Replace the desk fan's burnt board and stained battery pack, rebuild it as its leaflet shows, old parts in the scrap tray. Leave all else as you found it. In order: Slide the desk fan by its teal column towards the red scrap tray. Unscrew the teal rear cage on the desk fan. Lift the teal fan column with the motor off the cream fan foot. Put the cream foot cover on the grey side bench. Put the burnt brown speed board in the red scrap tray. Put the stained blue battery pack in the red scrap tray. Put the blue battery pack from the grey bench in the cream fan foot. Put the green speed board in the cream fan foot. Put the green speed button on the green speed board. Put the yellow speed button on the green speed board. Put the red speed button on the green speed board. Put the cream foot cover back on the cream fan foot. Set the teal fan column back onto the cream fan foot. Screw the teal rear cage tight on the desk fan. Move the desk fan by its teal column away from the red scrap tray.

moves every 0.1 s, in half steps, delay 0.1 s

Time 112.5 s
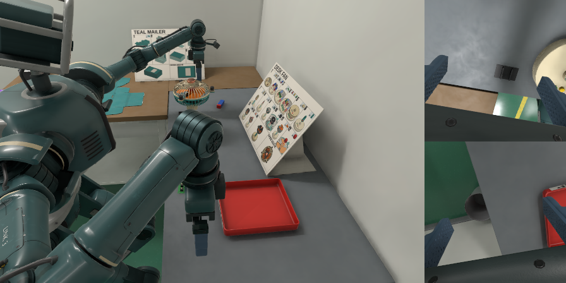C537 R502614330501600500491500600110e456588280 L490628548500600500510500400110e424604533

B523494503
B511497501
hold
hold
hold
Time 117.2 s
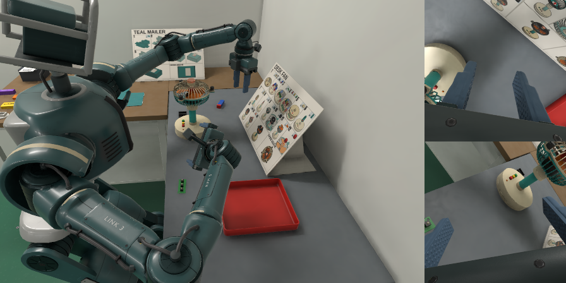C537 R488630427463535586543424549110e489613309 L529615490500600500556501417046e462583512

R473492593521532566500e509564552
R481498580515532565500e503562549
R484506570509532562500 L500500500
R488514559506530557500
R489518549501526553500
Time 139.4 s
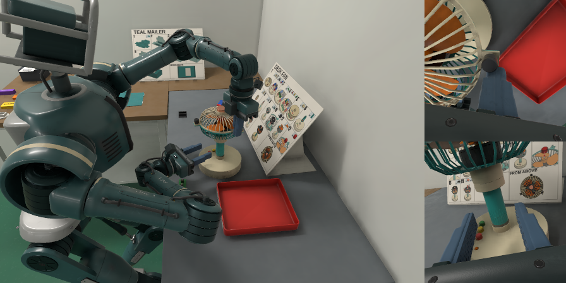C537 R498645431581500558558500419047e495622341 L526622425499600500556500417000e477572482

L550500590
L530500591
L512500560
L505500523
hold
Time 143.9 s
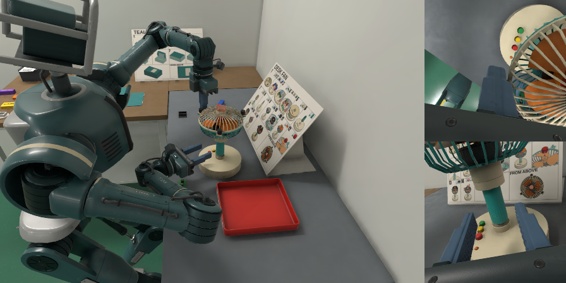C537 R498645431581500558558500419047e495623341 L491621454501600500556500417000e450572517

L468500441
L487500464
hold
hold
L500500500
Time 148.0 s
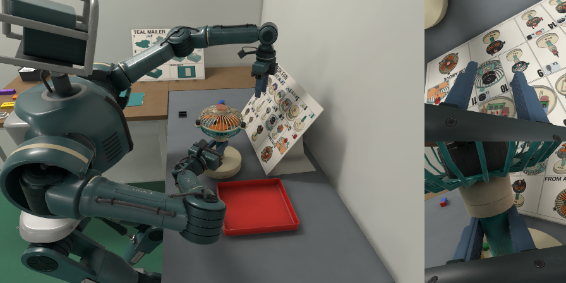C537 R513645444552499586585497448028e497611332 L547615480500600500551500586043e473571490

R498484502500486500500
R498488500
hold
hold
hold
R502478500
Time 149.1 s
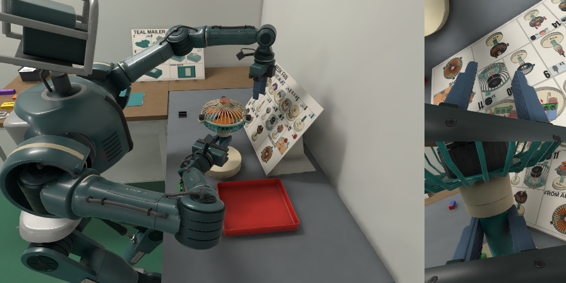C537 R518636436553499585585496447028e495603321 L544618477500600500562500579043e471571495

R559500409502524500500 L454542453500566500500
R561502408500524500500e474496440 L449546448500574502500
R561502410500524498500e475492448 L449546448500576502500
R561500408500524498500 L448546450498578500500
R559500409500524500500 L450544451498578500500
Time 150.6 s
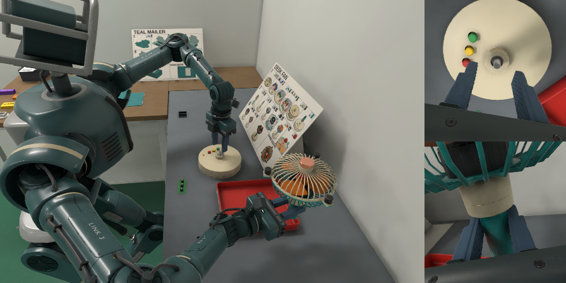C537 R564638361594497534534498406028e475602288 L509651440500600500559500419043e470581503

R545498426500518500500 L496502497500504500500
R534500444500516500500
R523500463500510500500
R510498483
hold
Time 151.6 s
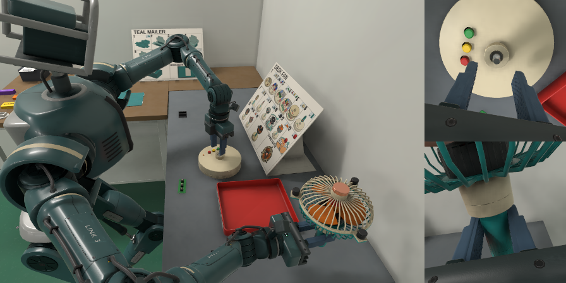C537 R573638345598497521521498402028e474602287 L508652440500600500556500417043e470581503

hold
L505514505
L511528510500502500500
L511532510e504510499
L507528505500502500500
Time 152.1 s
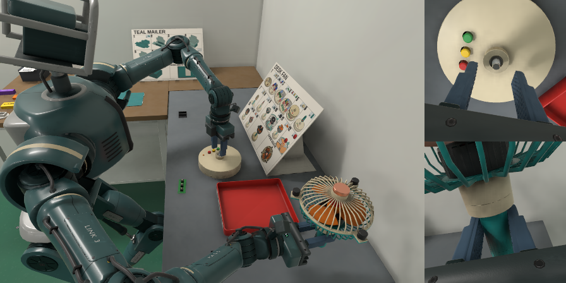C537 R573638345598498521521498402028e474602287 L509655441500600500556500417043e470583503

L502526502
L500524500
L500512500
hold
hold
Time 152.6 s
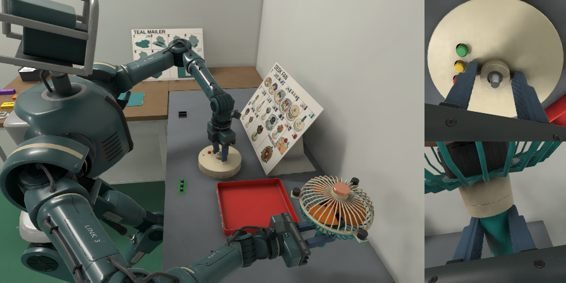C537 R573638345598498521521498402028e474602287 L510661441500600500555500417043e471585502

L498500500500500500460
L500500500500500500460
L500500500500500500462
hold
hold
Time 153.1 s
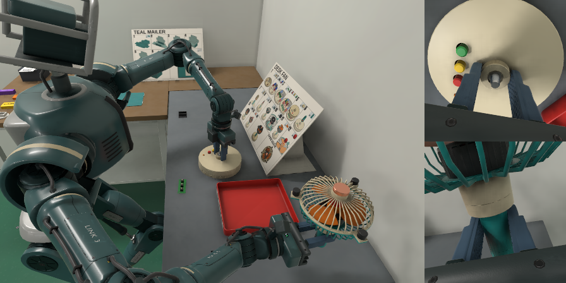C537 R573638345598498521521498402028e474602287 L510661441500600500555500417033e471585502

hold
L500478500
L500454500
L500432500
L495426505
L484436524e471468522
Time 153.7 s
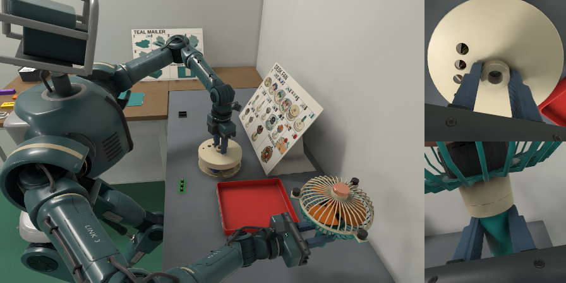C537 R573638345598498521521498402028e474602287 L510648442500600500555500417033e469580503

L469458546e456478540
L456480571e441496558
L448498586e427510571
L443506589
L441508589
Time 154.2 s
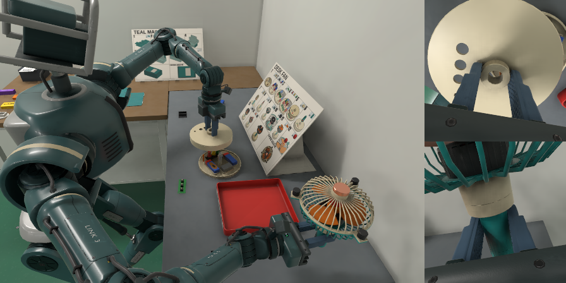C537 R573638345598498521521498402028e474602287 L498644460500600500555499417033e452579519

L443512587
L448520582
L461540559
L477560533
L490568513e493516505
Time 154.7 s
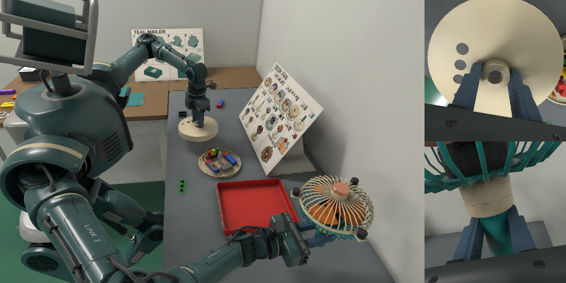C537 R573638345598498521521498402028e474602287 L487652478500600500555500417033e434589530

L497562504
L500546500
L500532500
L500516500
hold
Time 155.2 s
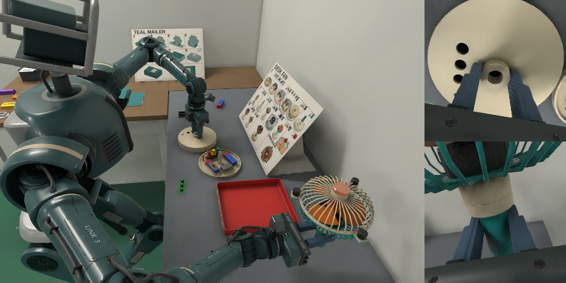C537 R573638345598497521521498402028e474602287 L487663478500600500555500417033e436591530

hold
L500504500500500500514
L500504500500500500510
hold
hold
L500498500
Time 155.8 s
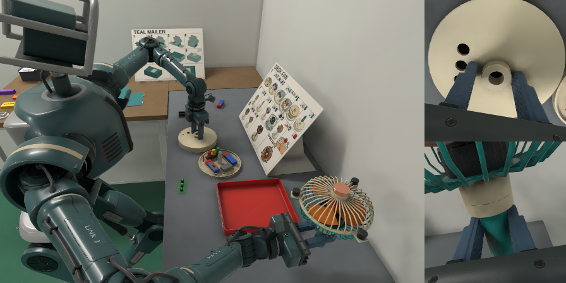C537 R573638345598498521521498402028e474602287 L487663478500600500555500417043e436591530

L500482500
L500464498500500500491
L506450489
L512450473
L523468451
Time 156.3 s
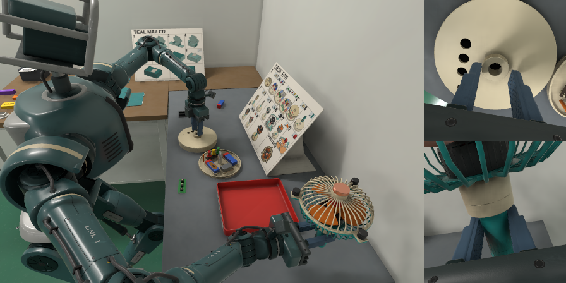C537 R573638345598497521521498402028e474602287 L488656476500600500555500417034e437588529

L534488430
L538500418e586470448
L538502416
L535502426
L529502435
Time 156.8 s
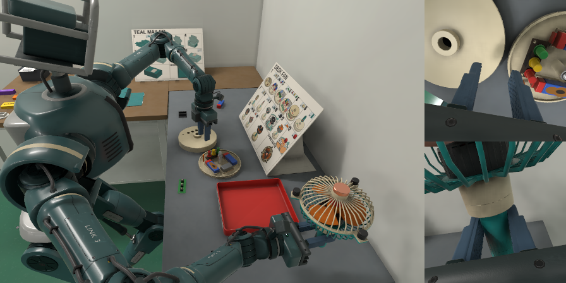C537 R573638345598498521521498402028e474602287 L496653457500600500555501417034e457582516

L523500453
L515500468
L506500485
hold
hold
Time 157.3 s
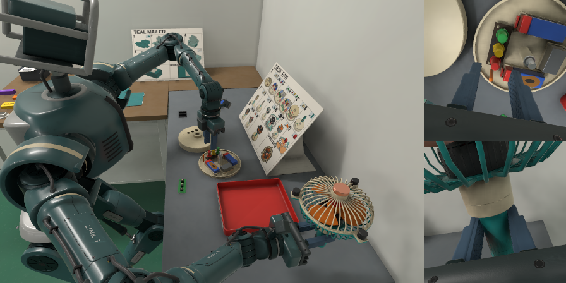C537 R573638345598498521521498402028e474602287 L501653448500600500555500417034e463582511

hold
L500500500
L507504505
L518510513500502500500
L522524513
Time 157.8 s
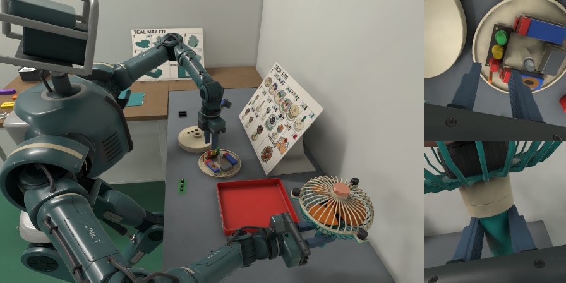C537 R573638345598498521521498402028e474602287 L502654449500600500555500416034e463582511

L515540508
L506548503
L500546500e506516499
L498538500e507508495
L500530500e504508499
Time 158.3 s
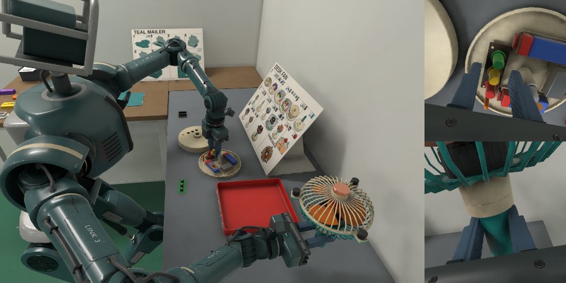C537 R573638345598498521521498402028e474602287 L504665450500600500554500416034e465587510

L500518500
hold
hold
L500500500500500500466
hold
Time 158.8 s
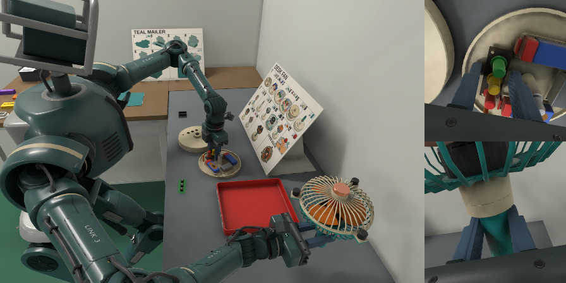C537 R573638345598498521521498402028e474602287 L504668450500600500554500416031e466588510

hold
hold
hold
hold
L500480500
L500458500
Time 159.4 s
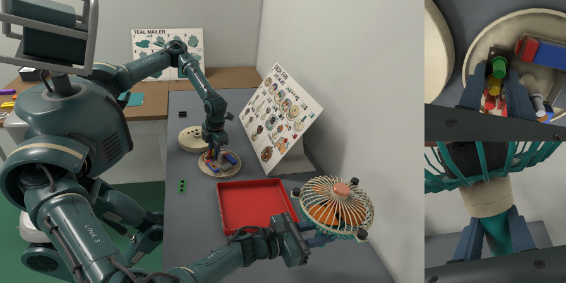C537 R573638345598498521521498402028e474602287 L504666450500600500554500416025e466588510

L500438500
L500432498
L504434482
L511446463
L521472438e538478449
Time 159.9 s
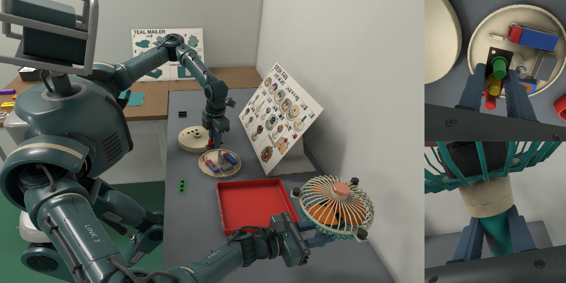C537 R573638345598498521521498402028e474602287 L505650446500600500554500416025e465581508

L530494417e552488429
L531506405e556496419
L532508403
L532506403
L531506405
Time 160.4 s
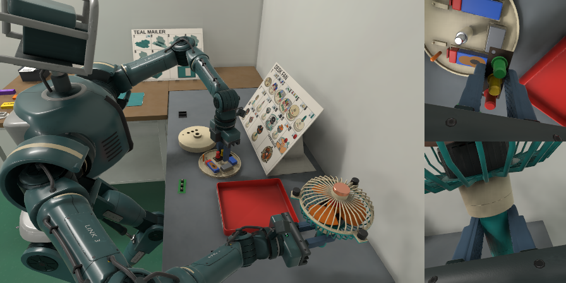C537 R573638345598498521521498402028e474602287 L513650422499600500554501416025e479580487

L531506405
L529508407e527512409
L525520421e520514418
L521532438
L513536467
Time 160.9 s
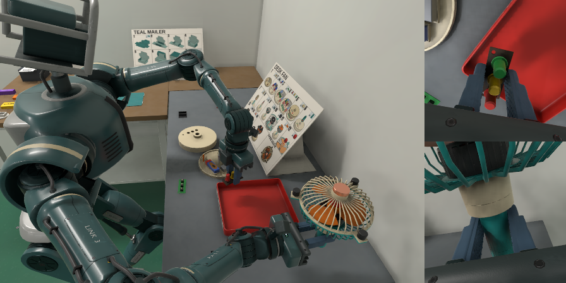C537 R573638345598498521521498402028e474602287 L520655400499600500555501416025e485585465

L506532487
L500518498
L500506500500500498500
hold
hold
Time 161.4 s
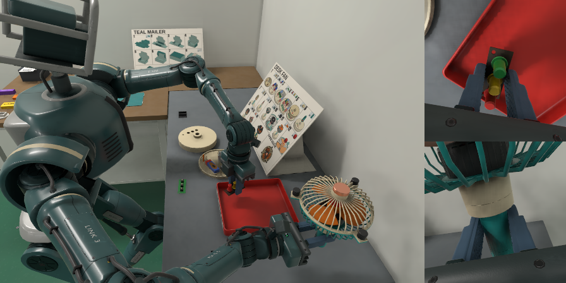C537 R573638345598498521521498402028e474602287 L521659398500600500555500416025e486588463

L496514501
L494530501
L496538501
L498536500
L500530500
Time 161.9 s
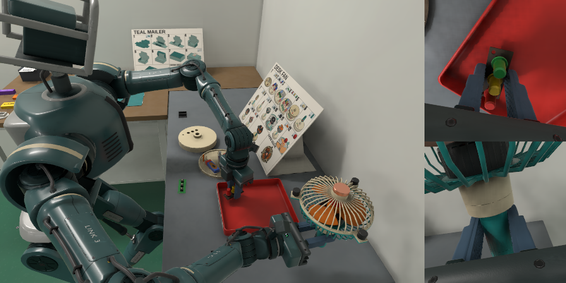C537 R573638345598498521521498402028e474602287 L520666399500600500554500416025e486591462

L500522500
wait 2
L500500500
hold
L500500500500500500514
L500500500500500500509
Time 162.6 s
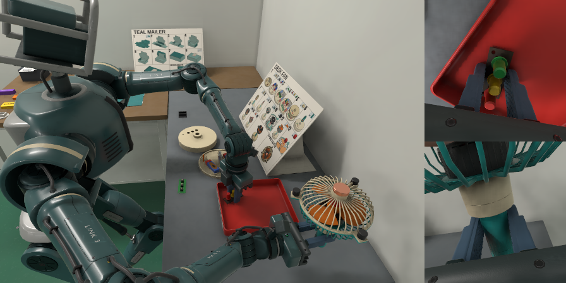C537 R573638345598498521521498402028e474602287 L520669399500600500555500416025e487593462

hold
hold
L500498500
L500482500
L500460500e498476502
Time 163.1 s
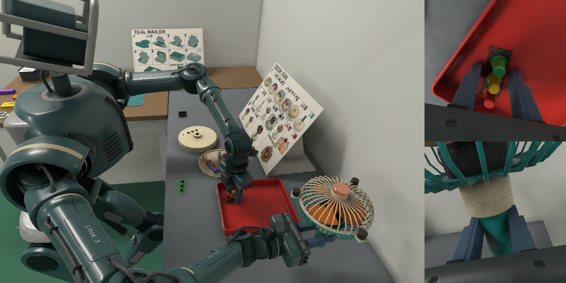C537 R573638345598498521521498402028e474602287 L520669399500600500555500416034e487593462

L500442500e495464503
L498434502500504500503e493462509
L492442515500518500500e491466523
L484454530500534500497
L475474547500554502500
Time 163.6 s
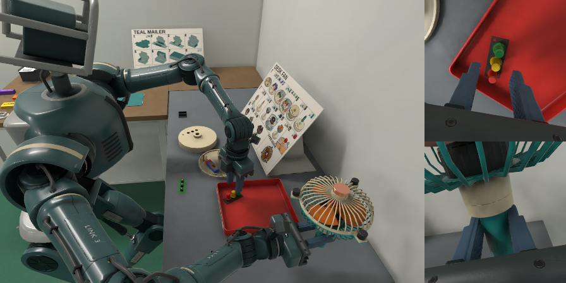C537 R573638345598498521521498402028e474602287 L519654401501600500547500412036e485584467

L470494556500570502500
L469504562500576500500
L469504560500576500500e481500566
L469504560500576502500e479500560
L470504558500576502500e478502557
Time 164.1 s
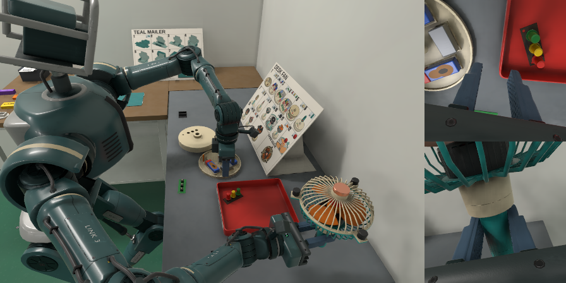C537 R573638345598498521521498402028e474602287 L512653416501600500485500401032e480584484

L469504560500578500500
L470502558500576500500
L472502555502568502500
L475504547502558502500
L481504534500542500500
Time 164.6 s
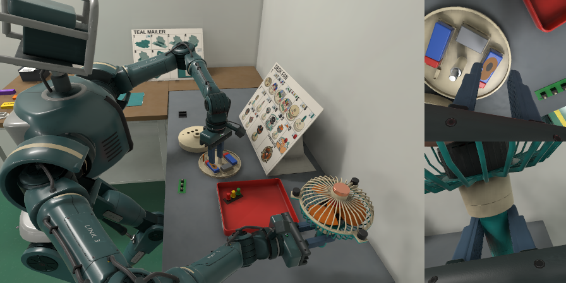C537 R573638345598498521521498402028e474602287 L505654431500600500427500431032e473586499

L486502524500528500500
L494500513500514500500
hold
hold
L503516494500498500500e508502489
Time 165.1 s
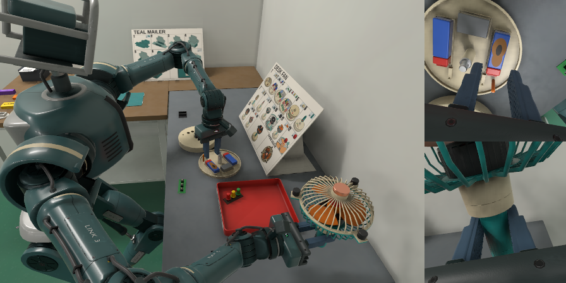C537 R573638345598498521521498402028e474602287 L502654435500600500416500446032e471587503

L506534489500496500500e512508486
L505546491500496500500
L503546494
L500540498500498500500
L500528500
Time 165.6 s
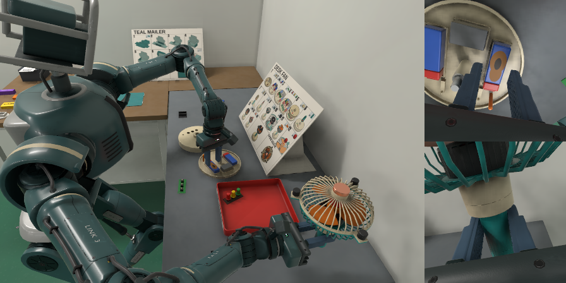C537 R573638345598498521521498402028e474602287 L503665433500600500418500443032e474591500

L500514500
L500504500
hold
L498500500500500500468
hold
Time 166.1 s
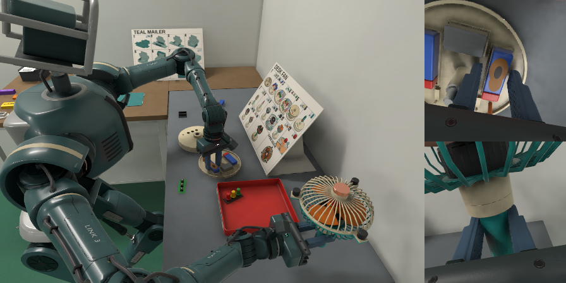C537 R573638345598498521521498402028e474602287 L503666433500600500418500443028e474592500

L500500500
hold
hold
hold
L502478500
L504454499
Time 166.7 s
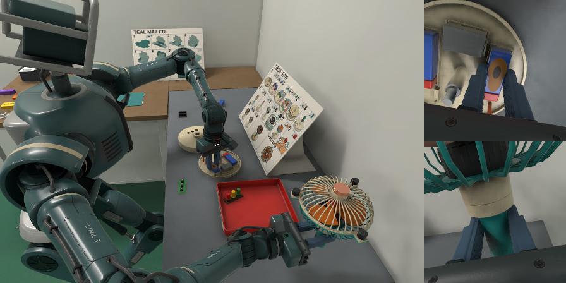C537 R573638345598498521521498402028e474602287 L503665433500600500418500443021e474592500

L514436490
L525436481
L545446464e520470456
L564462448
L575480438
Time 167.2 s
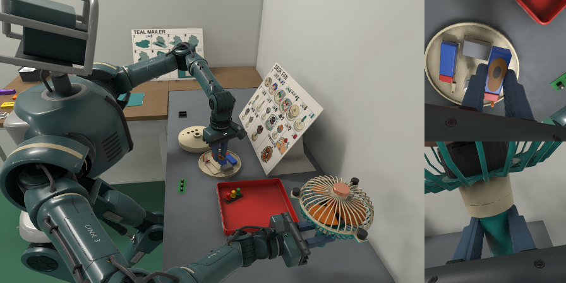C537 R573638345598498521521498402028e474602287 L513651426500600500418500443021e478585491

L582492435
L584500435
L584500433
L582504435
L580510436
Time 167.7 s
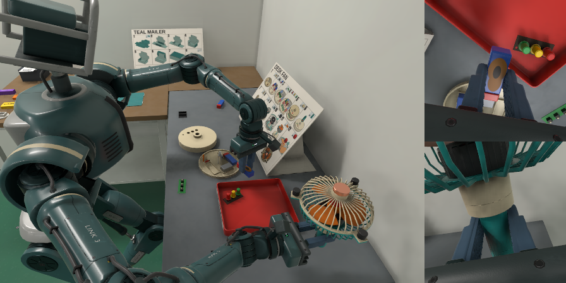C537 R573638345598498521521498402028e474602287 L534650408499600500418499443021e486590465

L559532454
L536554471
L518566488e501534468
L506564497
L502548500
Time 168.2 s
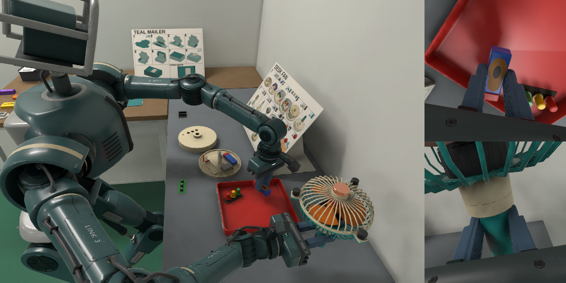C537 R573638345598498521521498402028e474602287 L543663401500600500418500443021e487599450

L500532500
L500516500
hold
hold
hold
L500502500500500500514
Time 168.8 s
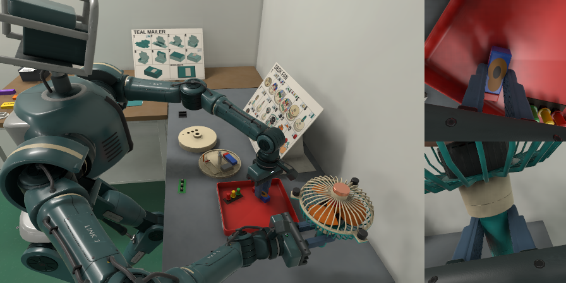C537 R573638345598498521521498402028e474602287 L543667401500600500418500443021e487601449

L500502500500500500511
hold
hold
L500488500
L500468500
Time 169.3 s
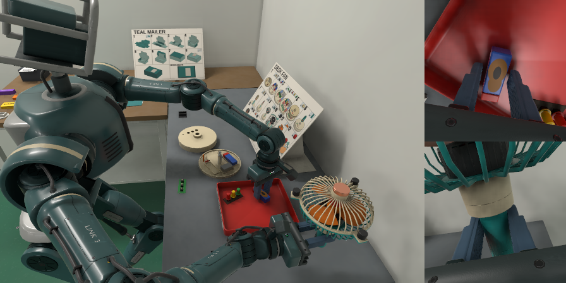C537 R573638345598498521521498402028e474602287 L543667401500600500418500443032e487601449

L499448508500498500500
L495440520500494500500
L490452543500486500500e498462558
L482474572500474500500e498468585
L477494592500466500500e492480602
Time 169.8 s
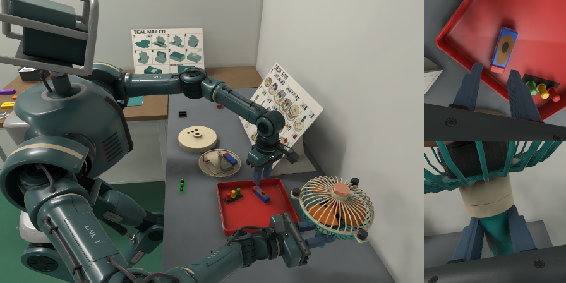C537 R573638345598498521521498402028e474602287 L541655410501600500424500435032e487593461

L476502600500464502500e484486603
L476500602500462502500e478490598
L476500602500460500500e473490593
L476500600500458500500e468490586
L476500600500456500500e465490580
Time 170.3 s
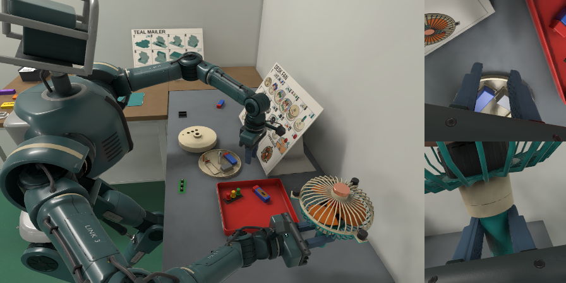C537 R573638345598498521521498402028e474602287 L535655436501600500452500412032e481590487

L476502600502456502500e461494573
L478500600502456502500e458494569
L476500602500454500500
L476500602500454500500
L476502600500454502500
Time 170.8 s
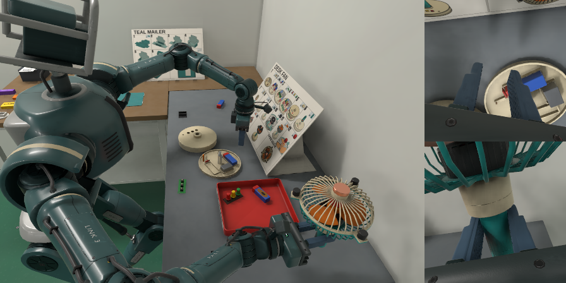C537 R573638345598498521521498402028e474602287 L529655463501600500492500400032e469589506

L476502600502454502500
L476500600502454500500e449494547
L478500600500452500500
L478500598500454500500
L476502600500454500500
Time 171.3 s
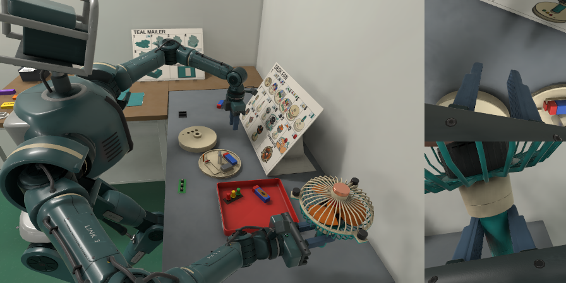C537 R573638345598498521521498402028e474602287 L523656489500600500534500406032e456589519

L476500602502454500500
L476498600502454500500
L478500600500456500500e460502523
L478500598500458500500e463500519
L476500600500458500500
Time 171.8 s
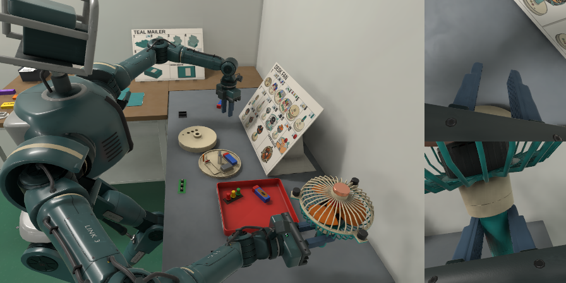C537 R573638345598498521521498402028e474602287 L518656516500600500569500428032e444591527

L476502600502458500500
L476502600502460500500
L478500600500460500500
L479500594500464500500
L480500582502470500500
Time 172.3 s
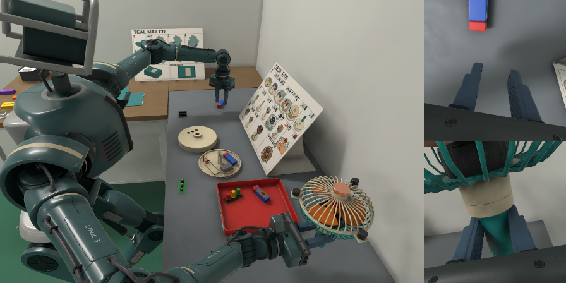C537 R573638345598498521521498402028e474602287 L512656543500600499591500458032e438594530

L485500566502478500500e500496498
L489500547500484500500
L494498527500490500500
hold
hold
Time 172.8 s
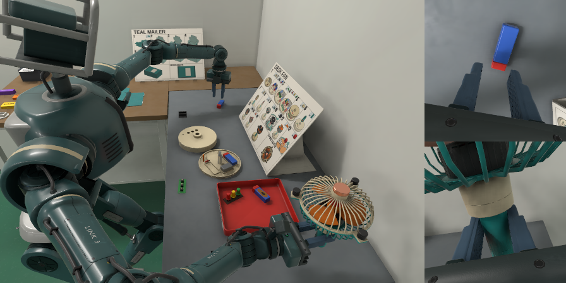C537 R573638345598498521521498402028e474602287 L509656554500600499596500471032e439593529

hold
L509518507502504500500
L516534516500506500500
L518544517500506500500
L514544514500504498500
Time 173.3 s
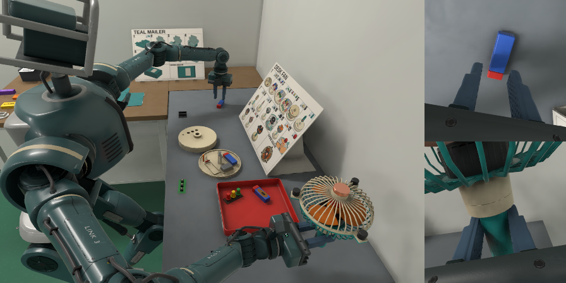C537 R573638345598498521521498402028e474602287 L512662556499600500595500468032e443596527

L507538507
L502530502
L500516500
hold
hold
